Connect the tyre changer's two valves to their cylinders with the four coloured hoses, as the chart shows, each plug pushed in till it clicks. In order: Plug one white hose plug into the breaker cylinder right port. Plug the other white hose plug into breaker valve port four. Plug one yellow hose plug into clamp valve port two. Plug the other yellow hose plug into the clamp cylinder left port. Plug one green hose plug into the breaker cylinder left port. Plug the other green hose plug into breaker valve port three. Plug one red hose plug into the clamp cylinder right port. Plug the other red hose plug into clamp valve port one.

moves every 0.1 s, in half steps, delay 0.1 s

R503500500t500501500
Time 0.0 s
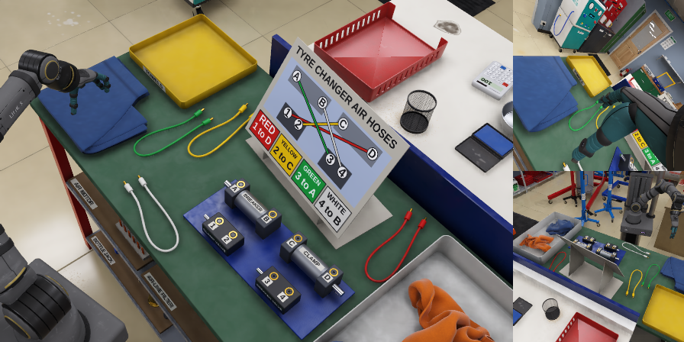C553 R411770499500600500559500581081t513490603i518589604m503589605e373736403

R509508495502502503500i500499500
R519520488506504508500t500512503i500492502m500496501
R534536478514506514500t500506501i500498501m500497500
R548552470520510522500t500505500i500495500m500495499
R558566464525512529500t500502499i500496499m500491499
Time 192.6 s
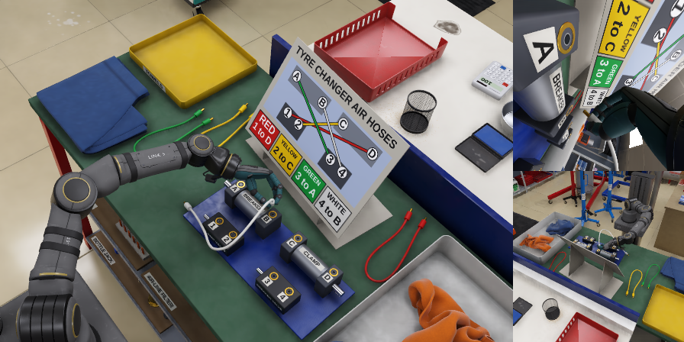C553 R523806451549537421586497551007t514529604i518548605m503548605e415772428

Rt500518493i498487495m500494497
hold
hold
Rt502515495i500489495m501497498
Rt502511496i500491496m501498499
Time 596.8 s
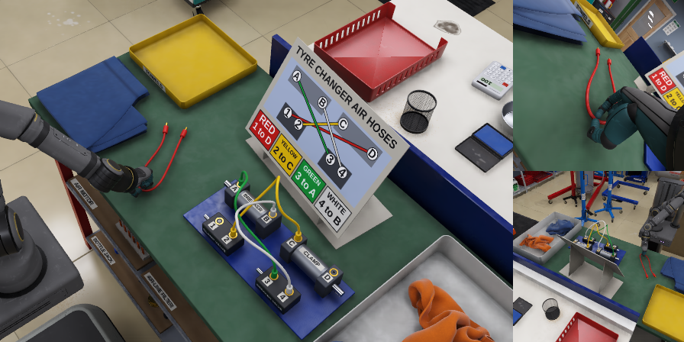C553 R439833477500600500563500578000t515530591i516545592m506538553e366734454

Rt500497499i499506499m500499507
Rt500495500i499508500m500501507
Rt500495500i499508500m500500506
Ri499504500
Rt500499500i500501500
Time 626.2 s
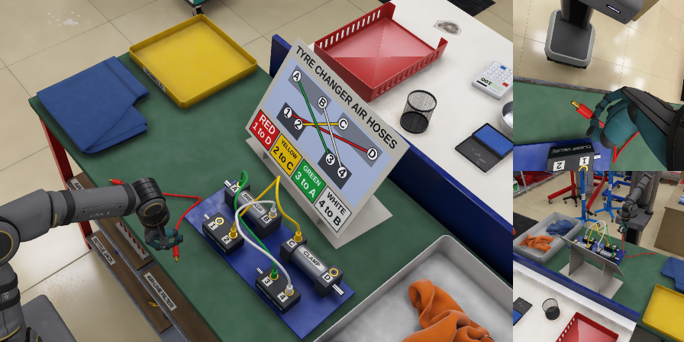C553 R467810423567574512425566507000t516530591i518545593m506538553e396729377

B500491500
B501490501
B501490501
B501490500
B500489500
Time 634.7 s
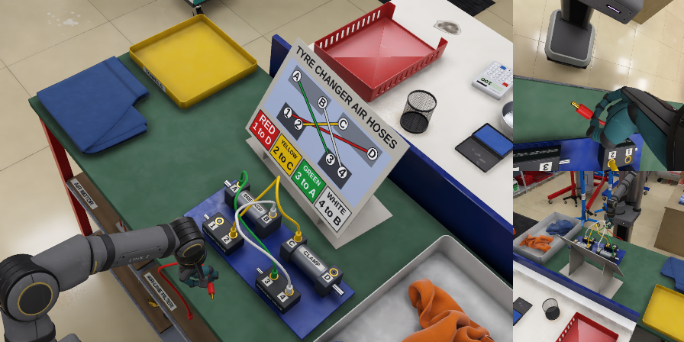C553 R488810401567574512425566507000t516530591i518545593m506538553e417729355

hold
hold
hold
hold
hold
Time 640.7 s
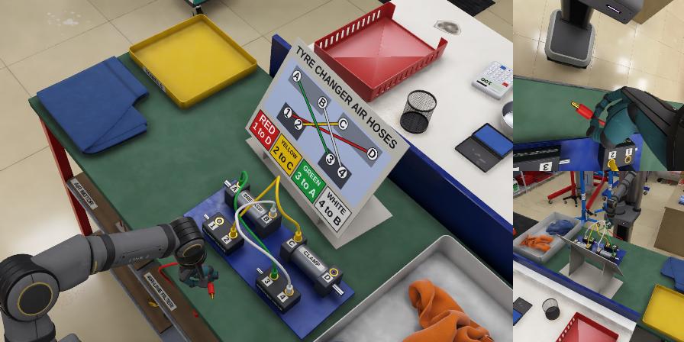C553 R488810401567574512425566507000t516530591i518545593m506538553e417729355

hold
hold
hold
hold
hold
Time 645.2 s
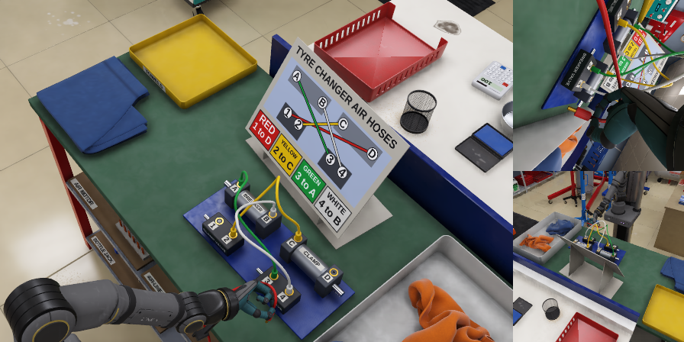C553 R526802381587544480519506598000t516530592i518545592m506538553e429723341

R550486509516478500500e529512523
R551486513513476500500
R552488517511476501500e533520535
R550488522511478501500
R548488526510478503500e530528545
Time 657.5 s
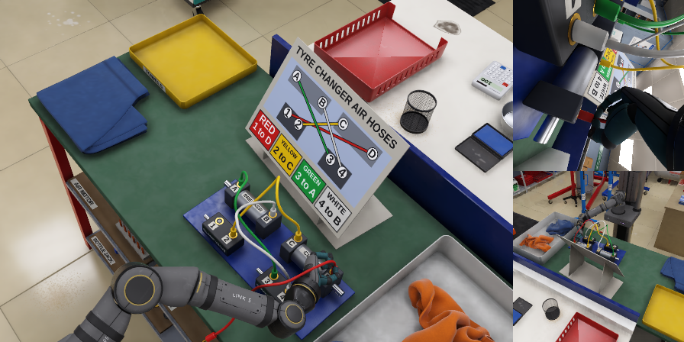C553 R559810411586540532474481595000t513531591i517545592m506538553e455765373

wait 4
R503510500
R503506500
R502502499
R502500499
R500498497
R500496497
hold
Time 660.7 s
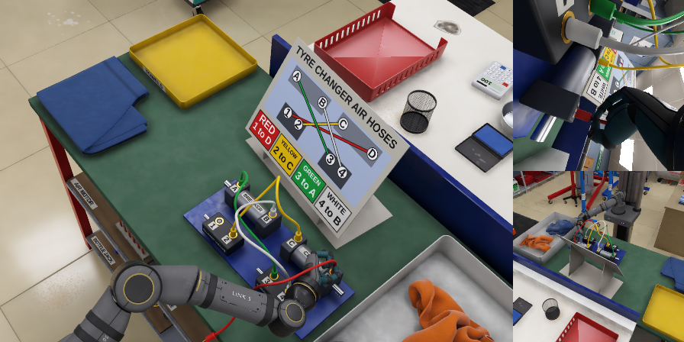C553 R559809411586540532474481595000t513530591i516544592m506538555e454764373

Rt502508496i501493496
Rt502509496m500500499
Rt502510495i500492495m500500499
R499496498
hold
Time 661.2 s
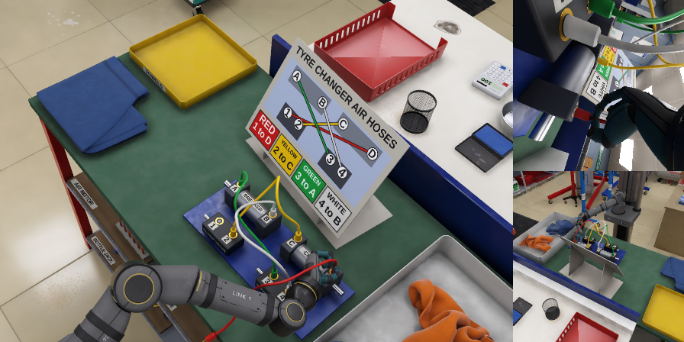C553 R560808411586540532474481595000t514530592i517544592m506538553e455764373

hold
hold
R502498499t502508495i501493496
R503500498t502502497i500500498m500499504
R503502498t501496499i499508499m500500505
Rt500493499i497511500m500498507
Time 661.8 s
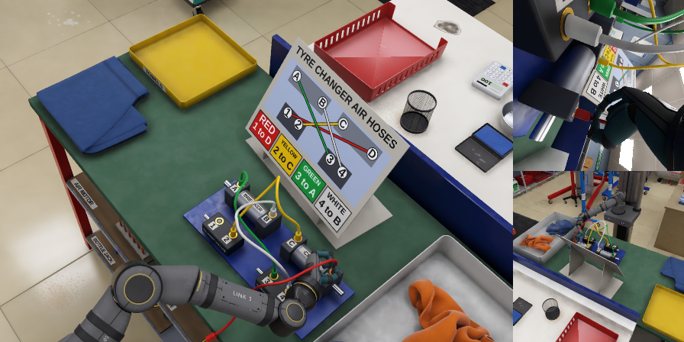C553 R560808411586540532474481595000t515530591i517546591m506537556e455764373

Rt500493500i497511500m499500506
Rt500496500i498505500
hold
Rm500500501
Rm500500501
R492498499
R485496497
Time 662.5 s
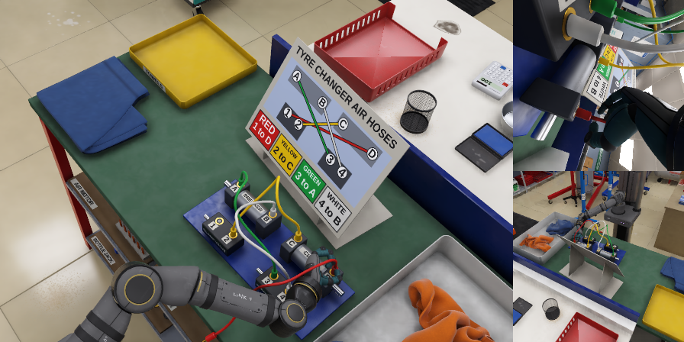C553 R560809411586540532474481595010t515523590i514556591m505536562e455764373

R474494490497498500500
R470494481494498499500
R468492472490496500500
R471492464487494500500
R475492459484494500500
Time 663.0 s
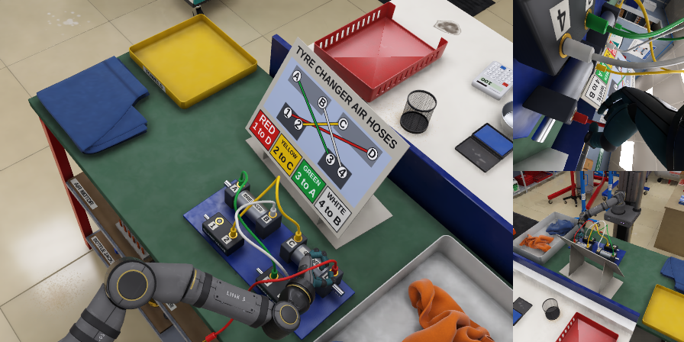C553 R555808408586541531473484595010t515523590i514556591m505536562e451760374

R475492456483492501500
R477490455483492501500
R478490453481492502500
R483486452484492502500
R488484449484494505500
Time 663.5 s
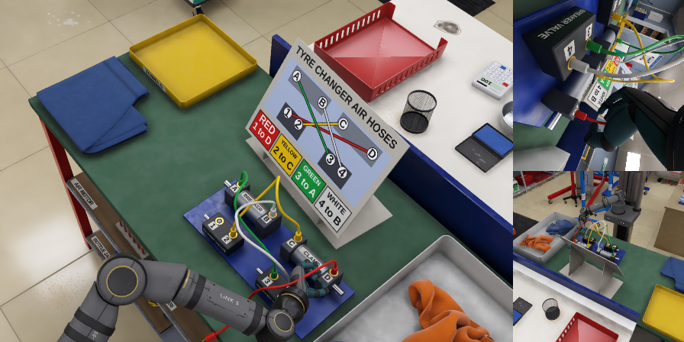C553 R550806400584545531468495595010t515523590i514556591m505536562e448757374

R489484450485494507500
R488484453485494507500e500480487
R488484456485492507500
R487482457485492507500
R484480457486492508500
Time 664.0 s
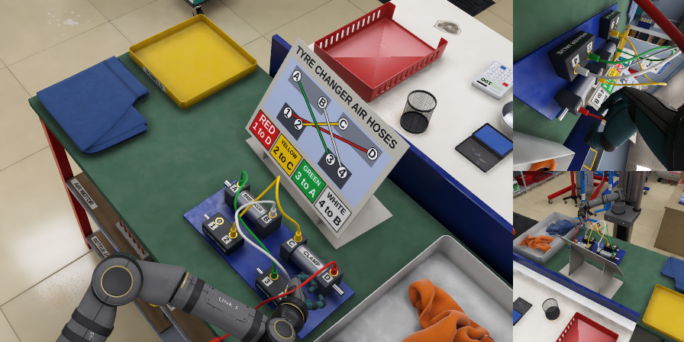C553 R548804392581550530464503593010t515523590i514556591m505536562e448754372

R481478459487492510500
R483480465489494511500
R486484473490494510500
hold
hold
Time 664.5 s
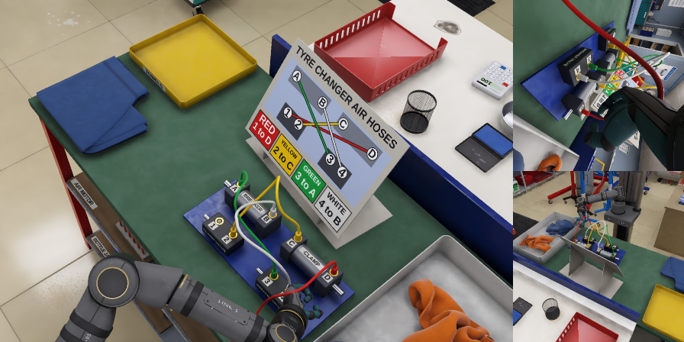C553 R544800384576558529459508591010t515523590i514556591m505536562e448751370

hold
hold
hold
B498496500
B491486500
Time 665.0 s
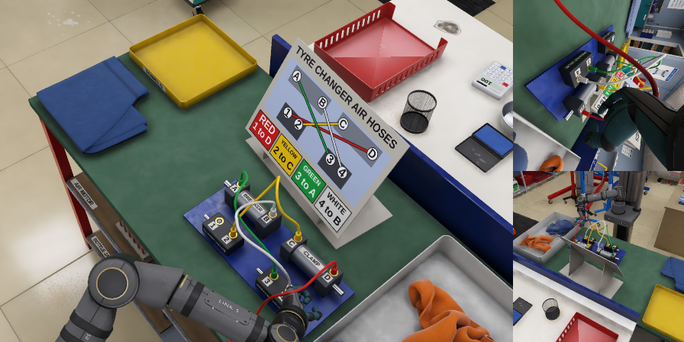C553 R544800383575559529458509590010t515523590i514556591m505536562e448751370

B482473501
B475462501
B472458501
B474461500
B481471500
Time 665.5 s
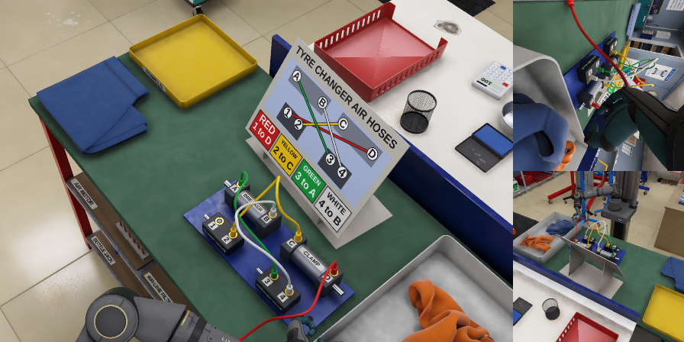C553 R545800364575559529458509590010t515523590i514556591m505536562e450751353

B491485500
hold
hold
hold
R500498497
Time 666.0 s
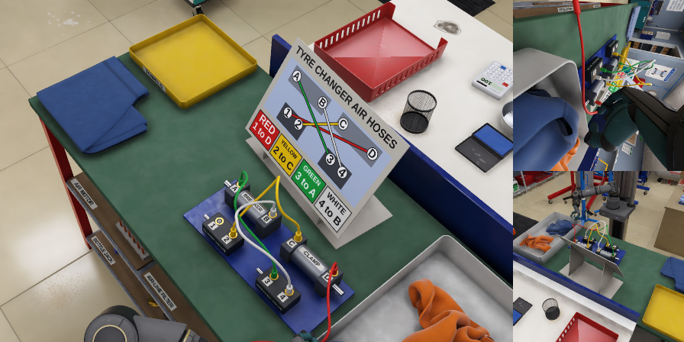C553 R546800358575559529458509590010t515523590i514556591m505536562e451751344

hold
hold
R493496498499504506500
R482490496498506514500t500503499i500498499m500500499
R467484493497512522500t500502500i500498500m501500500
R455480495496516531500m501500500
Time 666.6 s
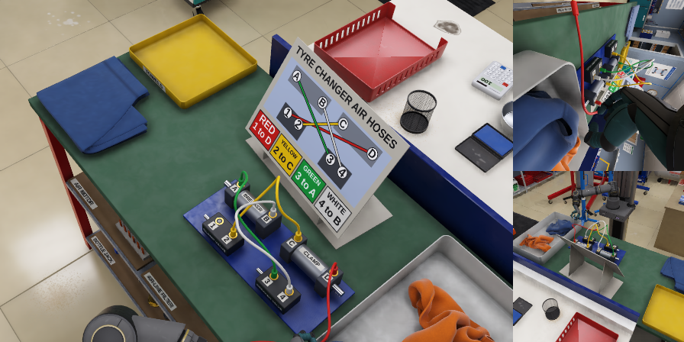C553 R545799357574561528459508591010t515524590i514556591m505536562e450750344

R448482498496518537500t500504499i500496499m500500498
R446486502495520539500t500500501i500499500m499500500
R447492507495520542500t500501500i500498500
R447498511495520542500t500499501i500501501
R447506514495520542500t500499500m500500501
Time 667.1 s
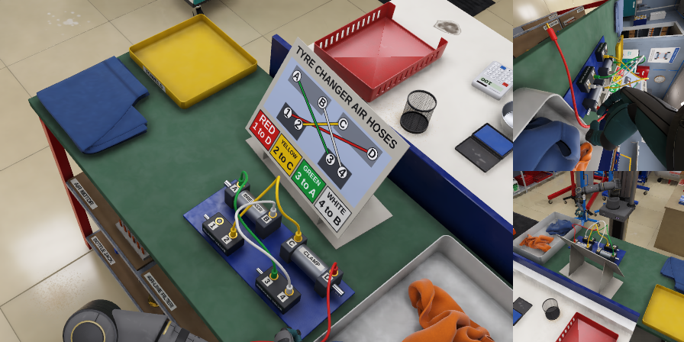C553 R534797357559579517470501595005t515527590i515552591m505536562e442746345

R448512515495520542500
R445518518495520542500
R446524519495520542500
R445532523495520539500
R445538523495520539500
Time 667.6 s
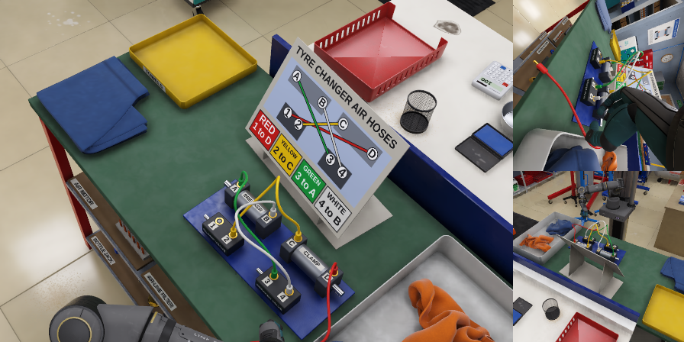C553 R523801360537593508483498599007t515526590i515553592m505536562e437746346

R452536523496518534500
R461532521497514528500
R476522514498508520500
hold
hold
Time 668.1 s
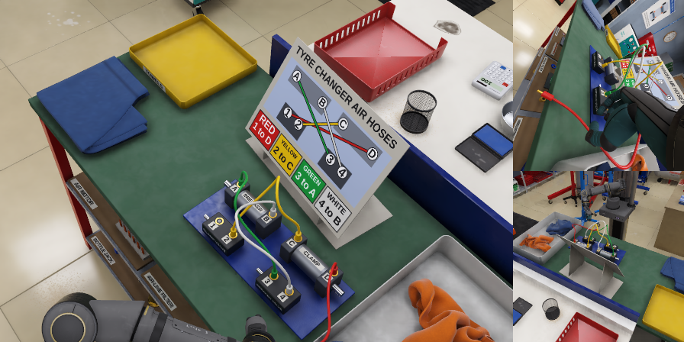C553 R514807364519598503494498600007t515526590i515553592m505536562e434747348

hold
hold
R492502503500498500500
R482508506498496501500
R467516510500494503500
R457522513498490504500
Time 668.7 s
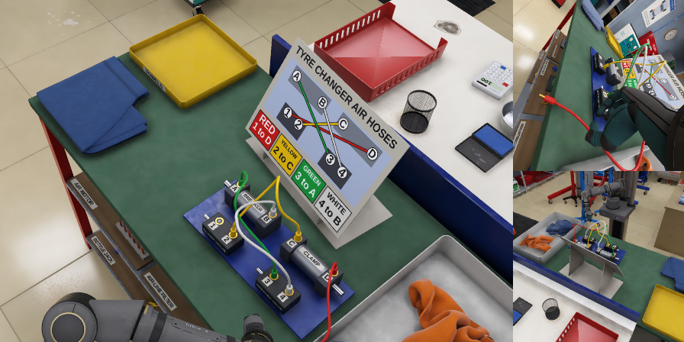C553 R513808365517598503493498600007t515526590i515553592m505536562e434747348

R451530516498488504500
R451536516498486507500
R460544514496484508500
R469552512496484508500
R481558508496484508500
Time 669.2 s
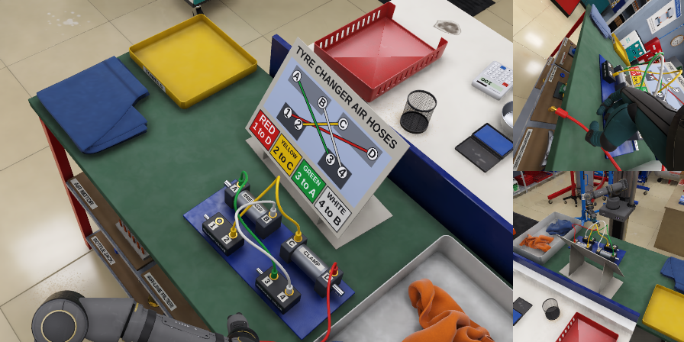C553 R503815368513599503485500599007t515526590i515553592m505536562e429748349

R489560506496484508500
R498554504498486507500
R504544502499488506500
hold
R503514500
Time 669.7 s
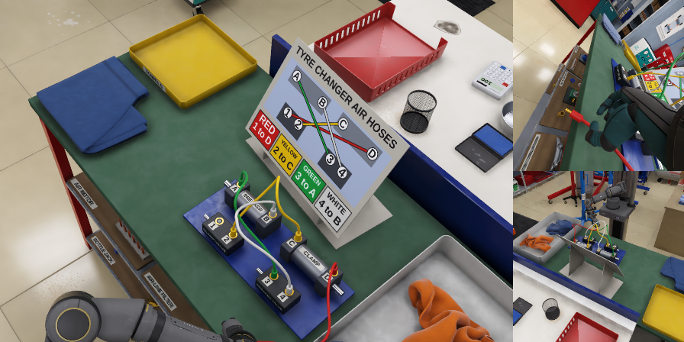C553 R501825369509600502475500597007t515526590i515553592m505536562e434752351

hold
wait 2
R502500499
R502502496499500498500
R503506495499500496500
R503508495501500494500
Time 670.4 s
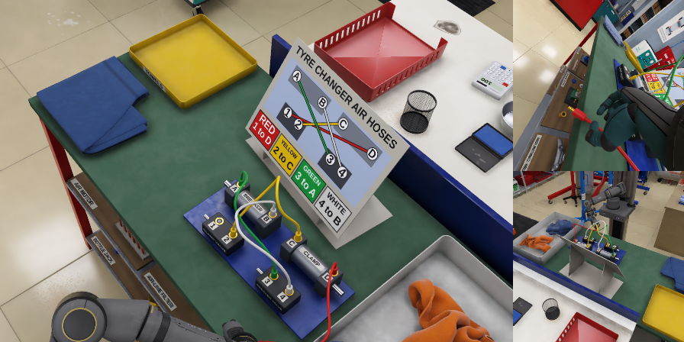C553 R501826369508600502474500597007t515526590i515553592m505536562e435752351

R503512495502500493500
R503514495502500493500
R503516495502500493500
R502516496
R502514496
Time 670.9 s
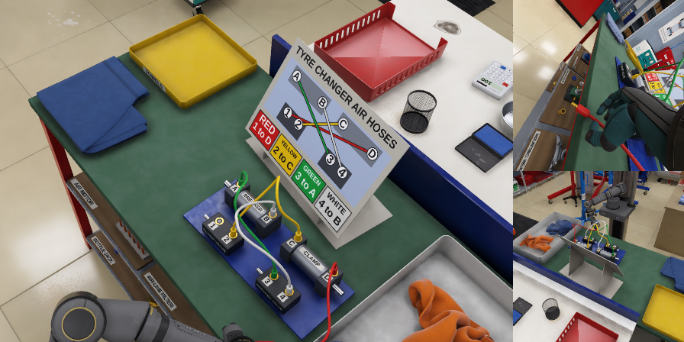C553 R502829368512599503474501597007t515526590i515553592m505536562e434753352

R503514498500500497500
R503514498
R503514500
hold
hold
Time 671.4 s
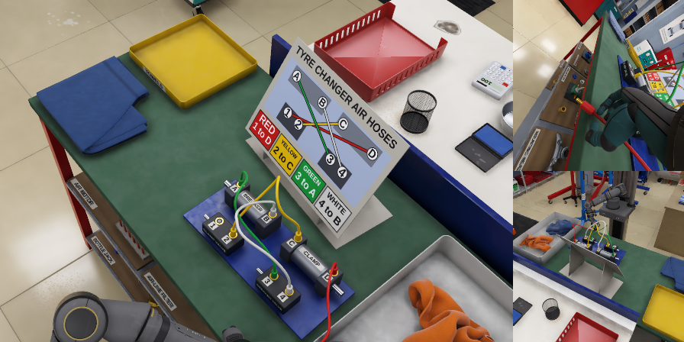C553 R502831368514599503474501597007t515526590i515553592m505536562e435754352

hold
hold
hold
R500496500
R498490501t500499500i499501500
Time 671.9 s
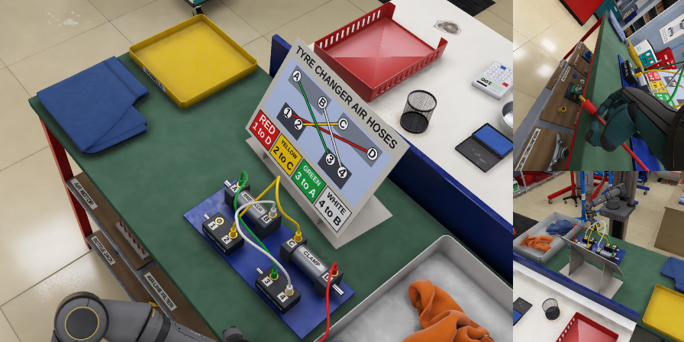C553 R503832368514599503474501597007t515526590i515553591m505536562e435754352

R497486502
R497482505t500498500i499503500
R496482508i500502500
R496484508i500501500
R498488507
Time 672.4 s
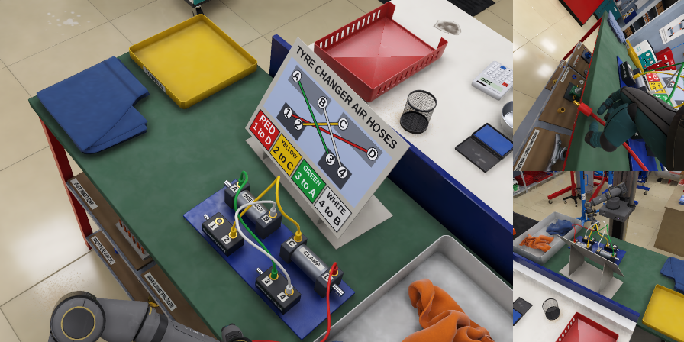C553 R502830369514599503474501597010t514524590i514556592m505536562e433753352

hold
hold
hold
hold
R501500502500498500500
R501504502501496502500
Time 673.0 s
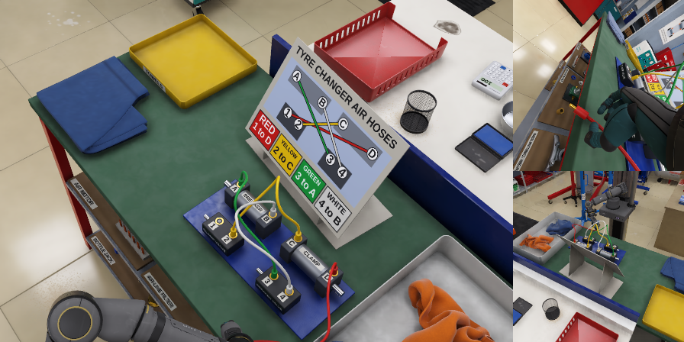C553 R501828370514599503474501597010t514524590i515556592m505536562e433753352

R501508504500494503500
R502512503500492503500
R502514503500492503500
R501514502500494503500
R501514502500496503500
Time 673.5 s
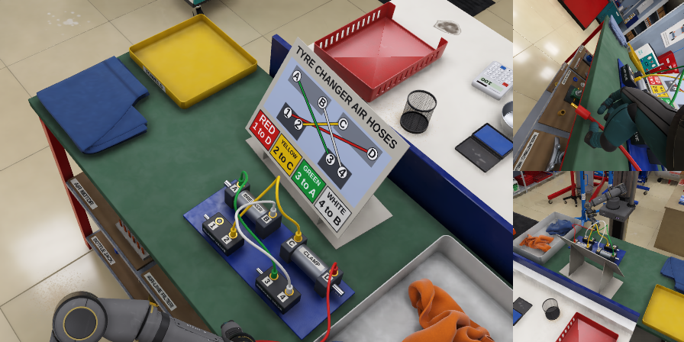C553 R502830370513599503470501595010t514524590i515556592m505536562e435754352

R501512502
hold
hold
hold
hold
R502500499t500501500i500499500
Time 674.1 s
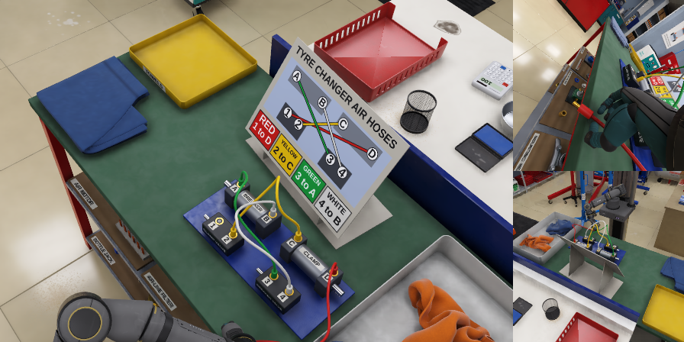C553 R502832371512599503469501595010t514524590i515556592m505536562e436755353

R500502497t500503499i500497499m500500499
Rt500502500i500498500m500501500
Rt500504500i500495500
R502500499m500500501
Ri500495500
Ri501495500
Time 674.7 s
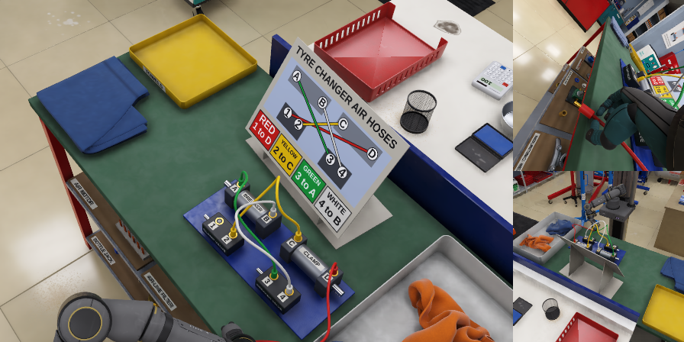C553 R502832371512599503469501595003t515528590i515550592m505536563e436755353

R502500499t500502500i501495500
Rt500503500i501495500
Rt500503500i500495499
Rt500504500i500495499
Rt500504500i501495499
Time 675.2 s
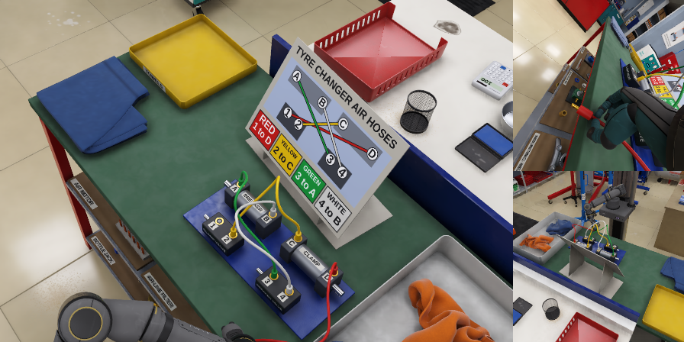C553 R502832371512599503469501595000t514530591i516545592m505536563e436755353

Rt500501499i500499499
Rt501504498i501496497m500500499
Rt501506497i501493496m500500497
Rt501506497
Rm500500497
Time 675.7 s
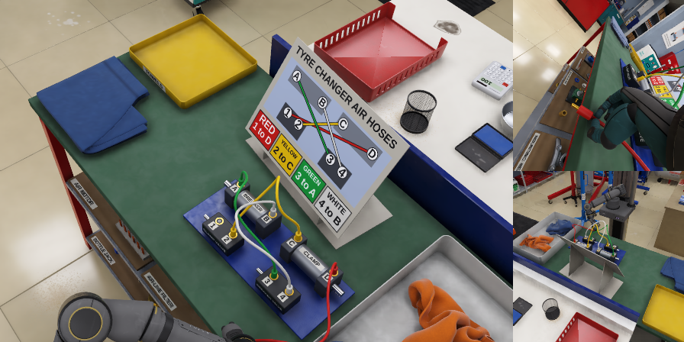C553 R502832370512599503469501595000t514530591i516545593m505536561e436755353

Rm500500497
hold
Rm500500497
R502498499t501507497
R502490499t501507496i502493495m500500497
R500478500
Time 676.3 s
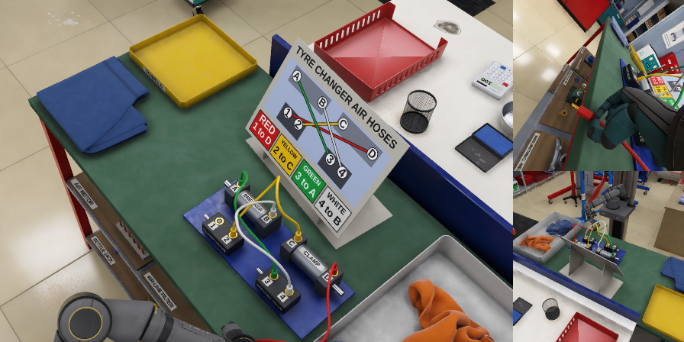C553 R502832370512599503469501595000t515530591i516545593m505537555e436755353

R498464507503496495500m500500498
R495456519506494488500m500501498
R493454533508492484500i498493496
R493460546506494482500
R491466556506494482500
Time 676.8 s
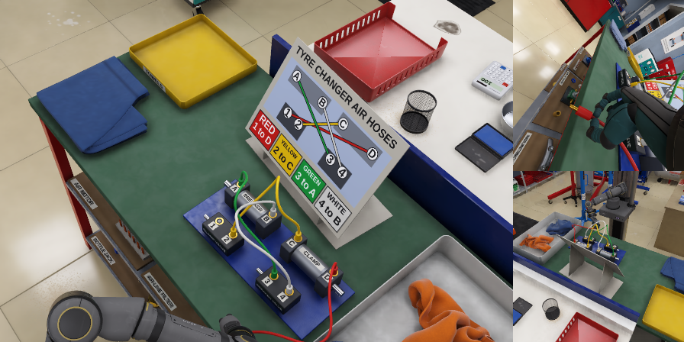C553 R501826374517598506466500594000t515530591i518544592m505537553e433752352

R489472560508494484500
R486476562508494484500
R486478562508494484500
R487478561508494484500
R486476560508492481500e464504503
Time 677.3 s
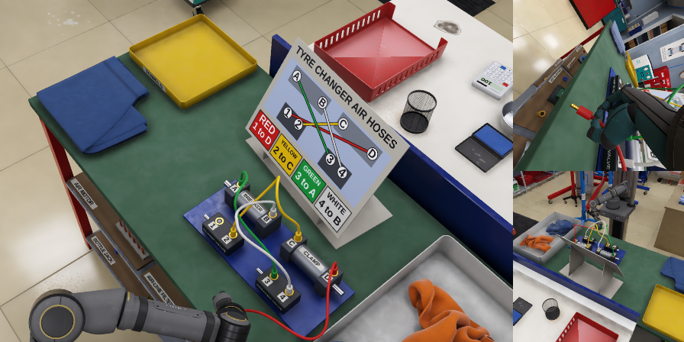C553 R499820387529595512462500593000t515530591i516544592m505538553e424751352

R486474560509490480500
R486474560510490477500
R483474559510490477500
R483476559510490477500
R480476559510490477500
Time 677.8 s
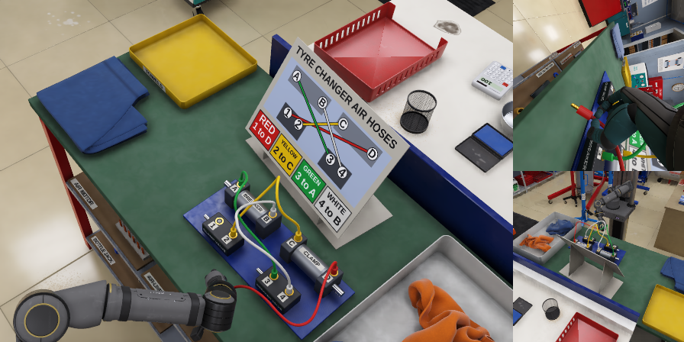C553 R497815398540590519457500590000t515530591i516544592m505538553e419751352

R482476560511490476500
R480476559510492474500
R480478559510490474500
R480478559511490476500
R483478559511490476500
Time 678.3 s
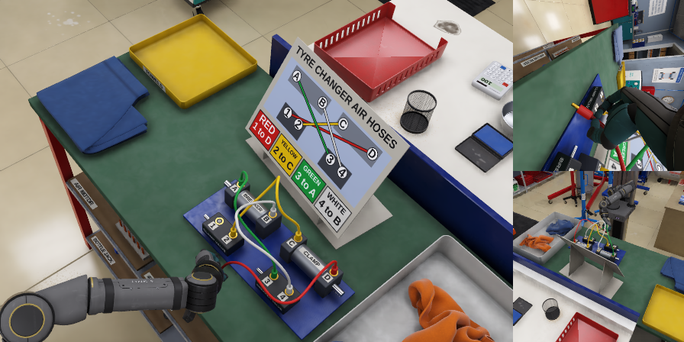C553 R493810411554580528451502587000t515530591i516544592m505538553e411752351

R483480559511490476500
R484480561510490474500
R486482562510490474500
R487484561512490473500
R489488560512488473500
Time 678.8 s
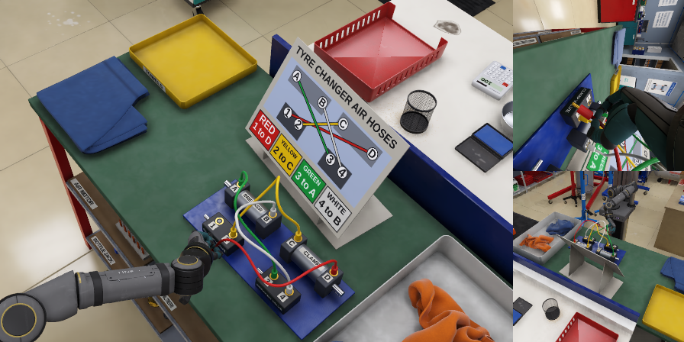C553 R490806423564567537446505584000t515530591i516544592m505538553e407755352

R489488557514488469500
R492490555512486467500
R492492552514486466500
R495494545512488470500
R496496534510490477500
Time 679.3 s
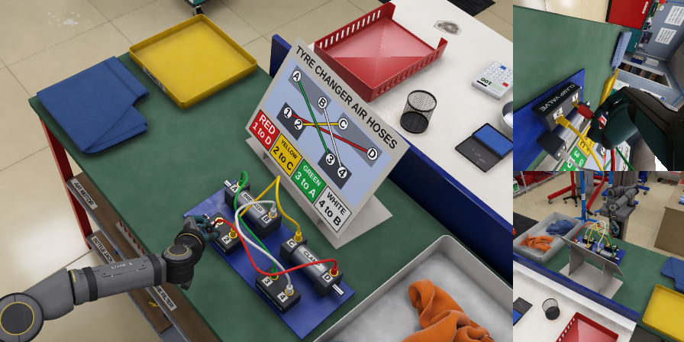C553 R489804434572551547441510580000t515530591i516544592m505538553e405759354

R499496521506494485500
hold
hold
R502498499502500499500
hold
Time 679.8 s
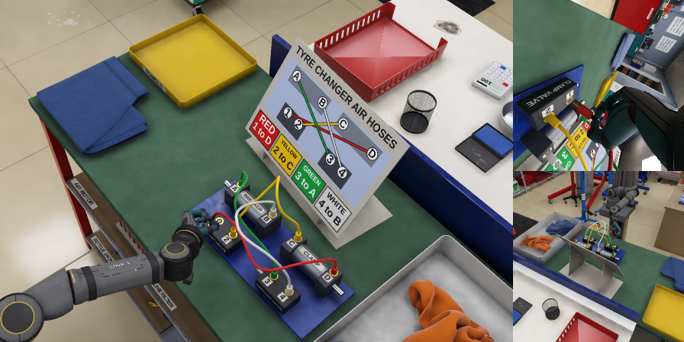C553 R488804437574543551439513578000t515530591i516544592m505538553e404762355

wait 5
R502498499
hold
hold
R502498503503500498500
R505500509505500496500
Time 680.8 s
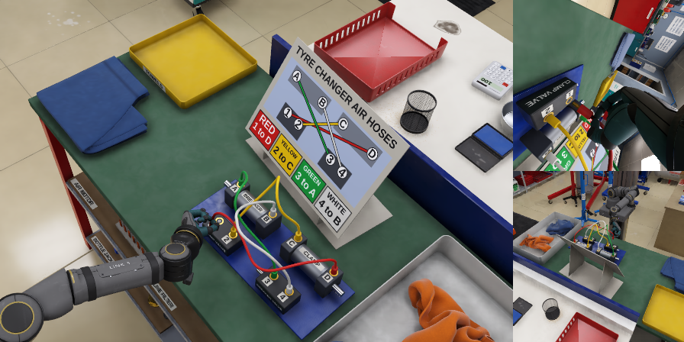C553 R488803437574543551439512578000t515530591i516544592m505538553e404762355

R506502518511502494500
R507504525514502492500
R508504529517502489500e505520509
R508504532519504488500
R508508532520504487500e507520509
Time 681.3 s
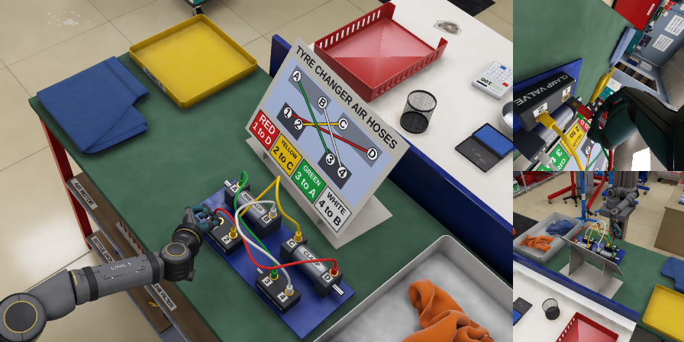C553 R489804442577534554441509580000t515530591i516544592m505538553e405766356

R508510529520504487500
R508514527520504487500e507528509
R507520525519504488500
R505520519515502490500e509526508
R506518513511502491500
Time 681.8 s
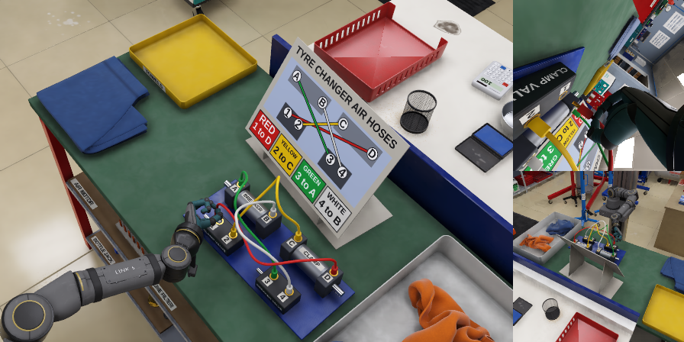C553 R490806448581522555443504582000t515530591i516544592m505538553e406770358

R505512506
hold
hold
hold
hold
